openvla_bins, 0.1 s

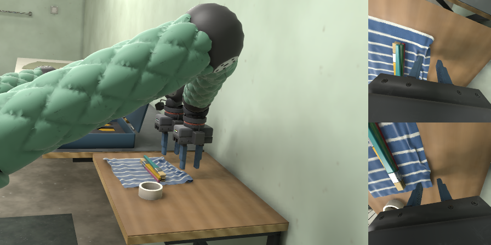R 17 128 1266, -10 97 24, 90 -1 44, 37. L -45 94 1384, -10 96 25, 91 -1 42, 35. Camera 476, 11 -96 -24

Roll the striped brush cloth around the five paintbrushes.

129 133 129 128 128 128 75 129 134 128 128 128 128 73
